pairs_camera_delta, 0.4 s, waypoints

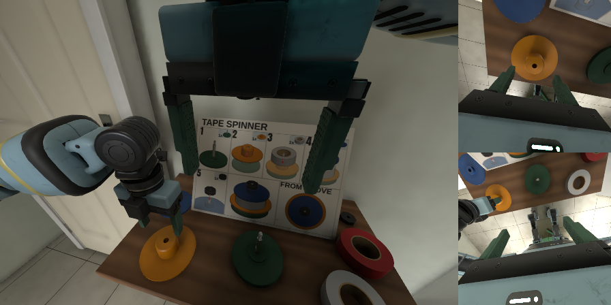R 18 17 154, 0 87 50, 97 11 -20, 110. L -155 164 347, 0 87 50, 97 12 -20, 76. Base. Head 13 30. Camera 414, 0 -87 -50

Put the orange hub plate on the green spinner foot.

R: position x=+67 y=+68 z=+32 rotation rx=-0.1 ry=-0.1 rz=+0.0 | L: position x=+0 y=+28 z=+14 rotation rx=-0.1 ry=+0.0 rz=+0.0 grip=+1 | base forward=+0 left=+0 turn_left=+0.0
